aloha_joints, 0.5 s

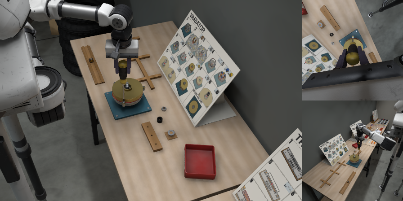R joints -97 109 69 130 62 93 -107, 536 149 1089, 0 0 -100, -94 33 0, 31. Torso joints 669. Base. Camera 248 -831 1982, 26 64 -72, 93 -36 3
[-1.700, 1.908, 1.209, 2.265, 1.084, 1.619, -1.870, 0.28, 0.669, 0.000, 0.000, 0.000]

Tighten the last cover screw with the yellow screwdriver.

[-1.688, 1.863, 1.210, 2.274, 1.113, 1.640, -1.696, 0.00, 0.668, 0.000, 0.000, 0.000]
